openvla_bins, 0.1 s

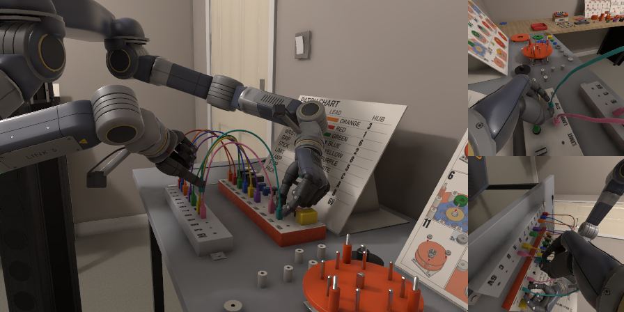R -72 50 700, 70 58 41, -36 -21 91, 0, tips 15 37 124, 16 58 125, 7 45 62, -10 42 56, -22 42 51. L 101 105 718, -54 84 -1, -35 -21 91, 7, tips 17 -31 123, 17 -61 125, 7 -45 63, -10 -42 56, -22 -42 51. Base. Camera 316, 0 -98 -22

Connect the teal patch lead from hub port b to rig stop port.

129 130 127 128 128 127 0 128 128 128 128 128 128 128 128 128 128 128 128 128 128 128 131 122 128 128 128 128 20 128 128 128 128 127 128 128 128 130 128 129 129 128 128 128 128 128 128
